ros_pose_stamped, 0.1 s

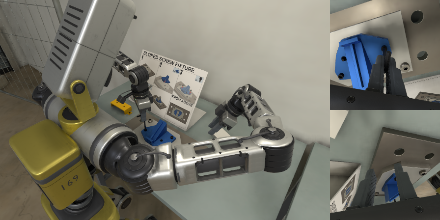R 456 -192 125, -25 43 -87, -87 -50 0, 30. L 317 68 130, 1 1 -100, 48 88 1, 6. Base. Camera -119 -455 713, 58 52 -63, 66 -75 -1
right_pose: {position: {x: 0.4558, y: -0.1922, z: 0.1246}, orientation: {x: -0.837, y: 0.482, z: 0.224, w: 0.129}}
right_gripper: {position: 0.0304}
left_pose: {position: {x: 0.3172, y: 0.0684, z: 0.1297}, orientation: {x: 0.246, y: 0.969, z: 0.005, w: 0.004}}
left_gripper: {position: 0.0056}
base: {forward: 0.0000, left: 0.0000, turn_left: 0.000}

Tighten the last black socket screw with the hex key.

right_pose: {position: {x: 0.4555, y: -0.1919, z: 0.1249}, orientation: {x: -0.837, y: 0.482, z: 0.223, w: 0.129}}
left_pose: {position: {x: 0.3164, y: 0.0692, z: 0.1297}, orientation: {x: 0.256, y: 0.967, z: 0.004, w: 0.004}}
left_gripper: {position: 0.0000}
base: {forward: -0.0001, left: 0.0000, turn_left: 0.000}
